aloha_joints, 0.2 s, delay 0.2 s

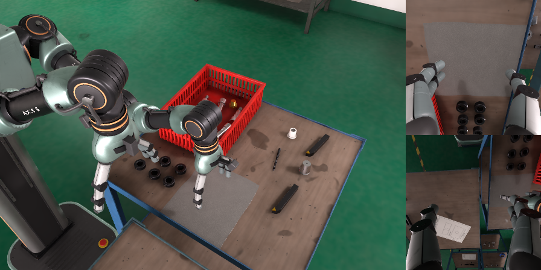R joints 105 -23 11 6 -115 -65, 623 13 1261, 0 0 -100, 0 100 0, 126, tips 0 -75 146, 12 74 147, -12 74 147. L joints 60 -1 58 -1 -109 90, 694 228 1034, 14 0 -99, -2 -100 0, 113, tips 0 70 146, 12 -59 147, -12 -62 147. Torso joints 737. Camera 964 -227 1788, -38 57 -72, 83 55 0
[1.042, -0.022, 1.007, -0.017, -1.901, 1.563, 0.90, 0.000, 0.070, 0.146, 0.012, -0.059, 0.147, -0.012, -0.062, 0.147, 1.837, -0.404, 0.189, 0.112, -2.002, -1.132, 1.00, 0.000, -0.075, 0.146, 0.012, 0.074, 0.147, -0.012, 0.074, 0.147, 0.737]

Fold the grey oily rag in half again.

[1.077, -0.023, 0.907, -0.018, -1.892, 1.574, 0.65, 0.000, 0.055, 0.146, 0.012, -0.041, 0.147, -0.012, -0.042, 0.147, 1.837, -0.404, 0.188, 0.112, -2.002, -1.132, 1.00, 0.000, -0.075, 0.146, 0.012, 0.074, 0.147, -0.012, 0.074, 0.147, 0.737]
